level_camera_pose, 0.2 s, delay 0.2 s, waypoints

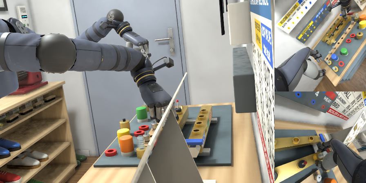R 41 320 952, 0 100 0, 44 0 -90, 25, tips 15 27 124, 24 67 125, 6 67 125, -10 41 57, -22 42 51. L -19 186 1405, 0 100 0, -80 0 61, 31, tips 15 -23 124, 24 -70 125, 7 -70 125, -10 -40 66, -21 -39 60. Base. Camera 399, -3 21 98, 99 14 0
R510580488500600500544500410025t500500500i500500500m500500500r500500500l500500500 L495546601500600500420500561031t500500500i500500500m500500500r500500500l500500500 B500500500

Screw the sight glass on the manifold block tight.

R510580488501600500485500401010t502514496i499495499m499494498r500502499 L495546601500600500421500561031
